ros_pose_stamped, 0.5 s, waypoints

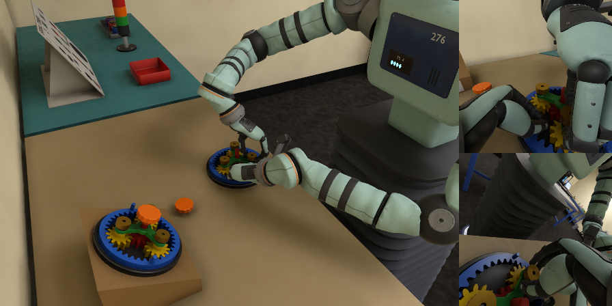R 382 -162 54, 1 0 -100, -64 77 0, 26, tips 13 20 105, 18 59 105, 3 58 105. L 427 -148 17, -24 -64 -73, -93 36 -1, 0, tips 14 -31 105, 13 -47 105, 5 -37 63. Base. Camera 765 490 620, -35 -72 -60, -90 44 0
right_pose: {position: {x: 0.3825, y: -0.1617, z: 0.0539}, orientation: {x: -0.339, y: 0.941, z: 0.000, w: 0.004}}
right_gripper: {position: 0.0264}
right_thumb: {thumb_x: 0.0129, thumb_y: 0.0195, thumb_z: 0.1045}
right_index: {index_x: 0.0176, index_y: 0.0589, index_z: 0.1052}
right_middle: {middle_x: 0.0033, middle_y: 0.0582, middle_z: 0.1055}
left_pose: {position: {x: 0.4265, y: -0.1480, z: 0.0167}, orientation: {x: 0.524, y: -0.767, z: 0.213, w: 0.304}}
left_gripper: {position: 0.0000}
left_thumb: {thumb_x: 0.0143, thumb_y: -0.0308, thumb_z: 0.1048}
left_index: {index_x: 0.0134, index_y: -0.0475, index_z: 0.1054}
left_middle: {middle_x: 0.0045, middle_y: -0.0366, middle_z: 0.0629}
base: {forward: 0.0000, left: 0.0000, turn_left: 0.000}

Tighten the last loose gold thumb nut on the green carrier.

right_pose: {position: {x: 0.3835, y: -0.1607, z: 0.0543}, orientation: {x: -0.525, y: 0.851, z: -0.001, w: 0.000}}
right_gripper: {position: 0.0046}
right_thumb: {thumb_x: 0.0134, thumb_y: 0.0328, thumb_z: 0.1019}
right_index: {index_x: 0.0177, index_y: 0.0483, index_z: 0.1033}
right_middle: {middle_x: 0.0031, middle_y: 0.0511, middle_z: 0.1037}
left_pose: {position: {x: 0.4260, y: -0.1478, z: 0.0058}, orientation: {x: 0.527, y: -0.768, z: 0.209, w: 0.300}}
left_gripper: {position: 0.0007}
left_thumb: {thumb_x: 0.0052, thumb_y: -0.0290, thumb_z: 0.1047}
left_index: {index_x: 0.0125, index_y: -0.0488, index_z: 0.1052}
left_middle: {middle_x: 0.0045, middle_y: -0.0365, middle_z: 0.0629}
